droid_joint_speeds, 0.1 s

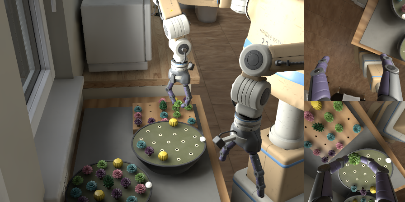R joints 96 48 -118 130 -69 -12 58, 276 -301 173, 1 0 -100, -35 94 0, 26, tips 0 -22 145, 0 21 146. L joints 117 24 -121 95 -69 23 -111, 419 232 299, 0 0 -100, 0 -100 0, 126, tips 0 75 146, 0 -74 147. Torso joints 630. Base. Camera 956 805 982, -39 -76 -53, -88 47 -2

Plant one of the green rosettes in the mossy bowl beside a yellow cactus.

[-0.08, -0.73, 0.22, -0.50, -0.03, 0.22, 0.28, 0.91, 0.000, 0.000, 0.000, 0.000, 0.000, 0.000, 0.01, 0.01, 0.01, 0.02, 0.00, -0.01, 0.01, 0.00, 0.000, 0.000, 0.000, 0.000, 0.000, 0.000, 0.000, 0.000, 0.000, 0.00]
